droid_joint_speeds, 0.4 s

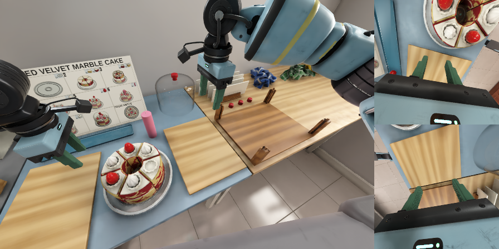R joints 134 28 -85 88 -78 101 136, 540 -134 225, 0 1 -100, 97 26 0, 75. L joints 120 58 -75 122 98 -102 -12, 426 258 156, 0 -1 -100, -97 -22 0, 44. Torso joints 360. Base. Camera 210 -12 461, 68 -10 -72, -15 -99 0

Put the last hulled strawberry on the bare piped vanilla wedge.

[0.00, 0.00, 0.00, 0.00, 0.00, 0.00, 0.00, 0.32, -0.16, 0.23, -0.08, -0.63, -0.27, 0.14, -0.90, 0.60, 0.000, 0.000, 0.000, 0.000]
